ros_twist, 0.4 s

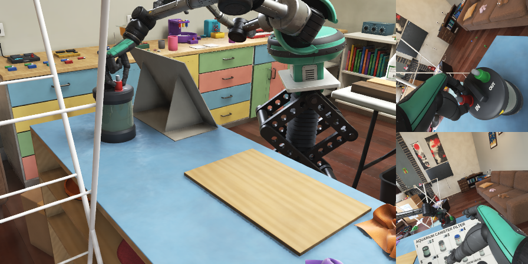R 519 -68 393, -14 85 -51, 97 22 12, 96, tips 15 -12 123, 21 106 124, 4 106 125, -13 107 122, -28 104 102. L 647 318 202, -11 24 -96, -89 -45 -2, 16, tips 15 -28 124, 24 -59 126, 5 -60 125, -10 -43 56, -22 -42 51. Base. Camera 309 1463 526, 6 -92 -39, -100 -7 1

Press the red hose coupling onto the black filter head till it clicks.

right_twist: {linear: {x: 0.000, y: 0.000, z: 0.000}, angular: {x: 0.00, y: 0.00, z: 0.00}}
right_gripper: {position: 0.096}
right_thumb: {thumb_x: 0.000, thumb_y: 0.000, thumb_z: 0.000}
right_index: {index_x: 0.000, index_y: 0.000, index_z: 0.000}
right_middle: {middle_x: 0.000, middle_y: 0.000, middle_z: 0.000}
right_ring: {ring_x: 0.000, ring_y: 0.000, ring_z: 0.000}
right_little: {little_x: 0.000, little_y: 0.000, little_z: 0.000}
left_twist: {linear: {x: 0.003, y: -0.001, z: 0.018}, angular: {x: 0.00, y: 0.00, z: 0.00}}
left_gripper: {position: 0.002}
left_thumb: {thumb_x: -0.003, thumb_y: 0.012, thumb_z: 0.007}
left_index: {index_x: 0.002, index_y: -0.009, index_z: 0.003}
left_middle: {middle_x: 0.000, middle_y: -0.007, middle_z: 0.005}
left_ring: {ring_x: 0.000, ring_y: 0.000, ring_z: 0.000}
left_little: {little_x: 0.000, little_y: 0.000, little_z: 0.000}
cmd_vel: {linear: {x: 0.000, y: 0.000}, angular: {z: 0.000}}
